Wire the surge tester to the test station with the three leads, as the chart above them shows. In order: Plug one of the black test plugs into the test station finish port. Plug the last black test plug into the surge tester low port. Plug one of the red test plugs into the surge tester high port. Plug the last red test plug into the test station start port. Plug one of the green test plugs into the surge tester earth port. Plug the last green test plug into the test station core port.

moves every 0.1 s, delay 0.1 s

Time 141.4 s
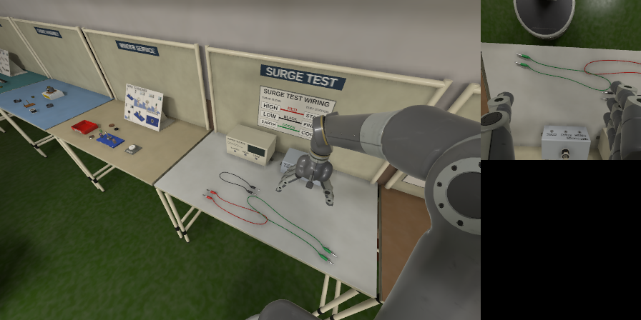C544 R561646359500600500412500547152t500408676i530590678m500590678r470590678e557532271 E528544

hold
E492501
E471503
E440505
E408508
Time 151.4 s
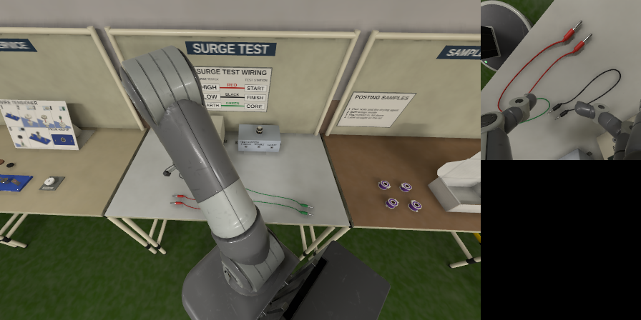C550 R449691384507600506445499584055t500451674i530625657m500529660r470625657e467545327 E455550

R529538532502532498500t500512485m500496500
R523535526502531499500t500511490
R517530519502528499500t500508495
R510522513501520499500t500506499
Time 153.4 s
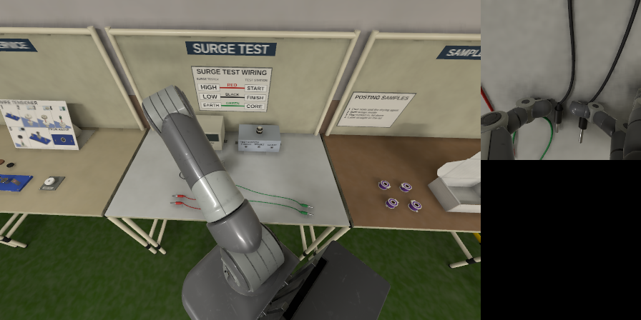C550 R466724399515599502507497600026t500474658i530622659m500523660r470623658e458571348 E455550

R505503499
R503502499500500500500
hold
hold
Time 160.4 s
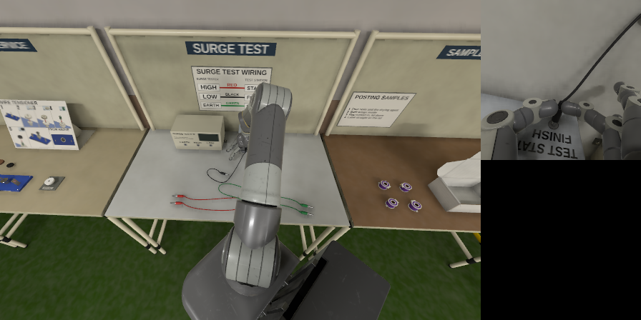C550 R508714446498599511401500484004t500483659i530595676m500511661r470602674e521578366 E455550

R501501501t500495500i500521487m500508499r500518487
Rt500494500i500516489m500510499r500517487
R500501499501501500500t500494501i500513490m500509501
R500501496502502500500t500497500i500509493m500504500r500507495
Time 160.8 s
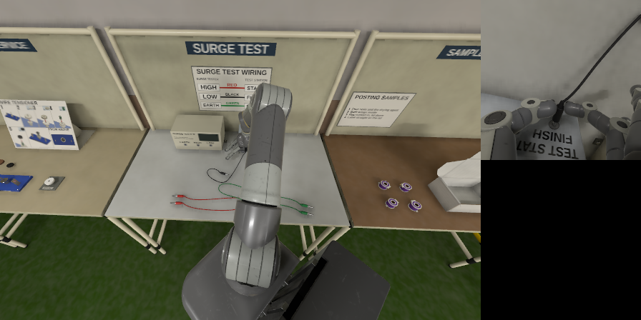C550 R508715446498599512401500484016t500479658i530617663m500518660r470615665e521578366 E455550

R500503495503502500500
R500504496504503501500m500499500r500505496
R500503498503503501500r500506495
hold
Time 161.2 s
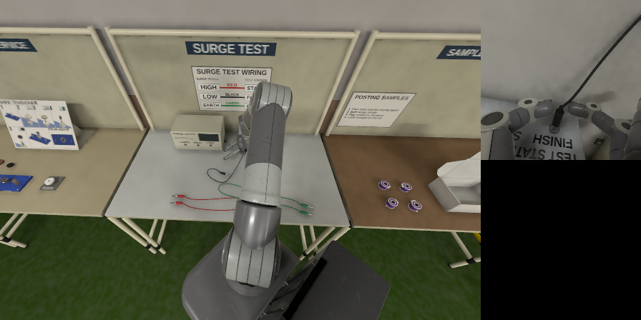C550 R508716444497599517401499488020t500477658i530625657m500520660r470621660e521576365 E455550

hold
Rt500504500m500496500
Rt500505500m500495500
R499501500t500505500m500495500r500501499
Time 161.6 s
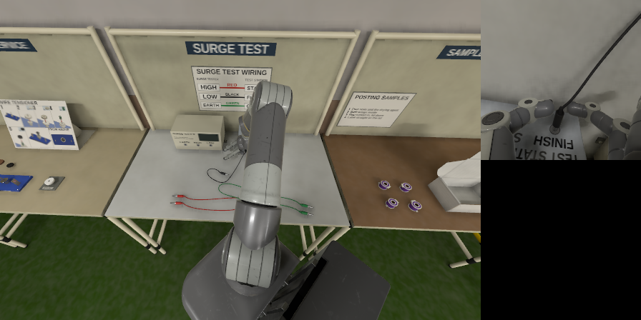C550 R508716444498598517401499489014t500480658i530625657m500517660r470624658e521576365 E455550

R499501500500499499500t500504500m500495500
Rt500503500m500495500
R500499500500500500500t500498500m500495500
Rm500495500
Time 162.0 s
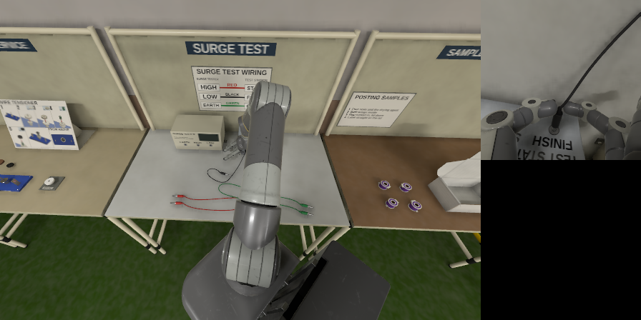C550 R508716444498599517401500488008t500482658i530625657m500513661r470623659e520576365 E455550

R501500501m500494499
R501501502m500494499
R500500504m500494499
R500500506t500503499m500497498
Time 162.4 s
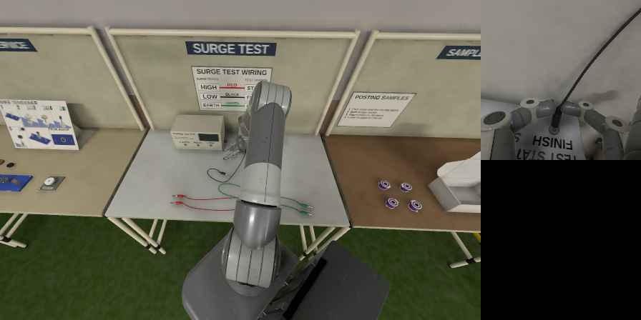C550 R508716445498599517401500488006t500480658i530625657m500509661r470623659e520577366 E455550

R501500507t500508497i500497503m500490494r500499501
R501499507t500513494i500493506m500482488r500495504
R500498509t500514493i500491508m500479486r500492507
R500499510i500492506r500492506
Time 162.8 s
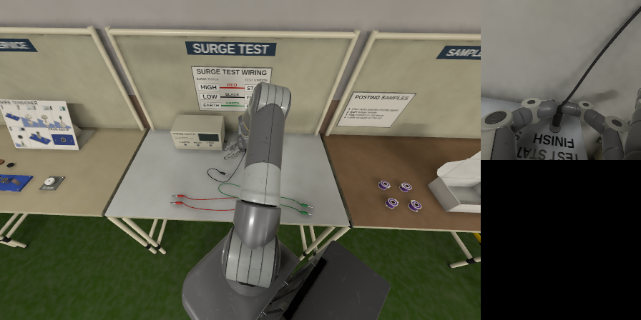C550 R508716447498599517401500489004t500483657i530619662m500510660r470618663e520578366 E455550

R500499511i500492506r500492506
R499498510i500494505r500492506
R499498510r500492505
R499498510
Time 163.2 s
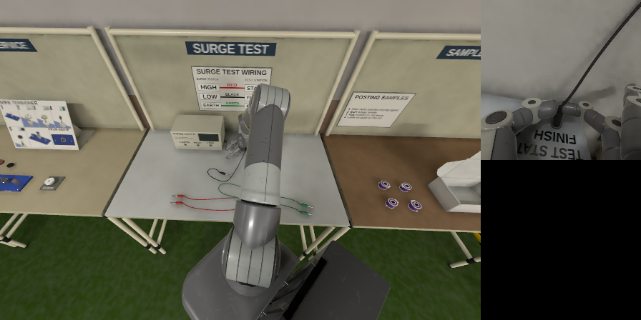C550 R508716449498599517401500489004t500483657i530609670m500510660r470608670e520579367 E455550

R500498511i500498501r500498501
R500497512i500496502r500496502
R500497513i500495503r500495503
Ri500495503
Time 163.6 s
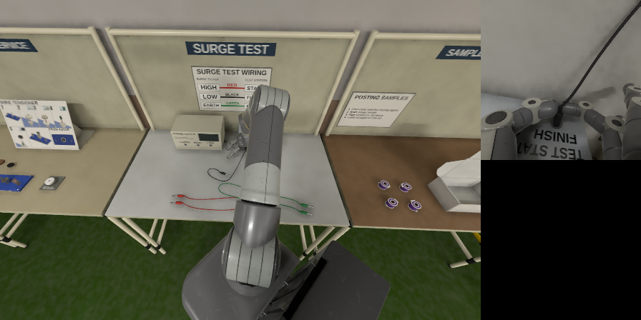C550 R509717450498599516401500489004t500483657i530605672m500510660r470603673e520580368 E455550

Ri500495502r500496502
hold
R500497511i500499500m500479487r500499500
R500497506t500507496i500507496m500487491r500507496
R500496501t500498499i500515491m500502497r500516490
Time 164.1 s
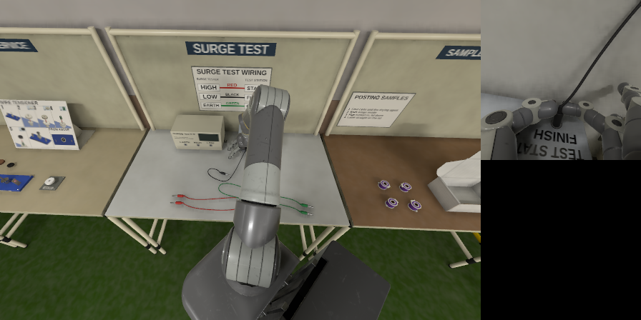C550 R508717450498599517401500489004t500483657i530600674m500510660r470599675e520579368 E455550

R500493498t500492502i500516490m500512500r500522485
R500489495500500500500t500491502i500516489m500513500r500518486
R499485485500504500500t500492501i500512491m500512501r500511491
R498482476499509500500t500497500m500505501
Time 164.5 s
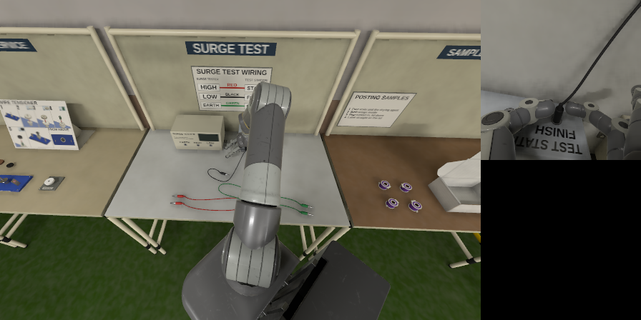C550 R509713447498598518401500489022t500476658i530620661m500521660r470621659e520574364 E455550

R498484469499519501500m500501500
R497487465499530501500i500502498
R490491465499536501500
R480494469499539501500
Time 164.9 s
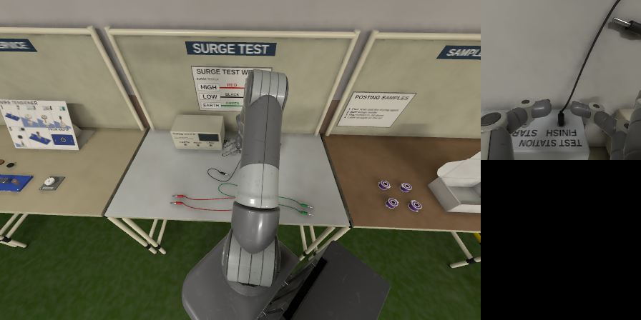C550 R507707433503598517403498525027t500474658i530623659m500524660r470625657e509561357 E455550

R472498474498540500500
R466500479499540500500
R463503484499540501500
R463505488499540501500
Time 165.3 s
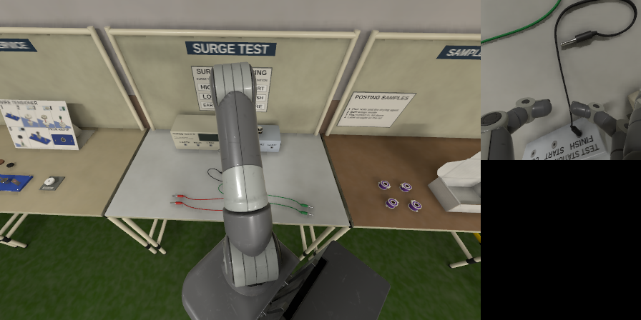C550 R494706422510599512436497577027t500474658i530623659m500524660r470625657e488559353 E455550

R465507487499540500500
R467510485500540500500
R472511485501538501500
R480511485501535501500
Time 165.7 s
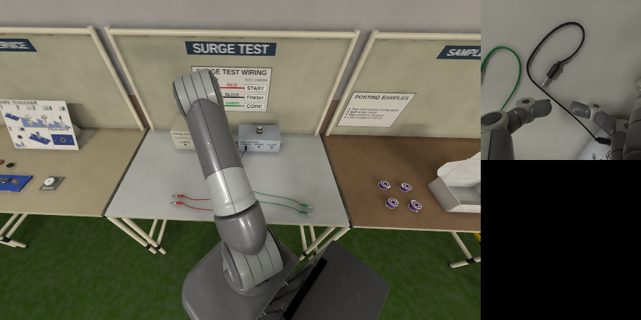C550 R479709416514599504494497600027t500474658i530623659m500524660r470625657e470565351 E455550

R488509489500527501500
R493506493500517500500
R496503497500507500500
hold
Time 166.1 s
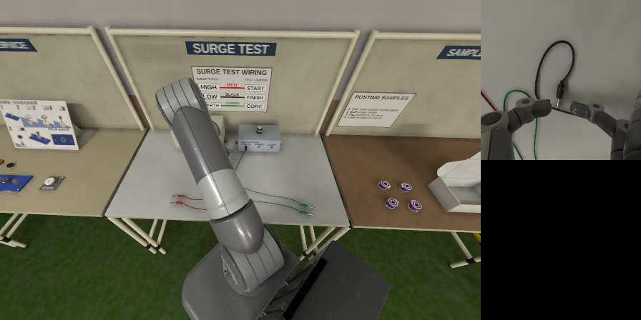C550 R474713411514599500530496595027t500474658i530623659m500524660r470625657e464567349 E455550

hold
hold
R500508502500501500500
R500516504499503500500
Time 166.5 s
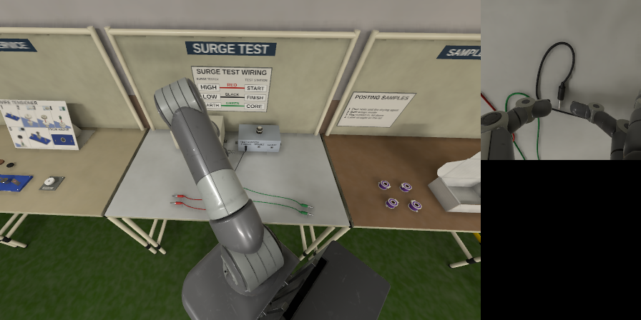C550 R474713411514599500530496595027t500474658i530623659m500524660r470625657e464569350 E455550

R500521503
R500521502500501501500
R500516500
R500510500
